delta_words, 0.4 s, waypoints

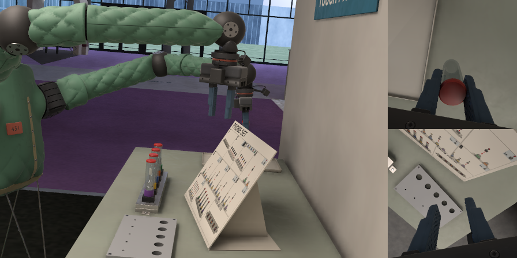R 82 193 1267, 0 100 0, 88 0 -48, 34. L 231 344 1945, 12 99 0, -4 0 -100, 28. Base. Camera 1375, 1 19 98, 100 -8 0

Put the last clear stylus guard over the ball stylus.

R right 0 tipaway 0 L left 129 up 22 near 73 tipleft 1 close 28 B500500500
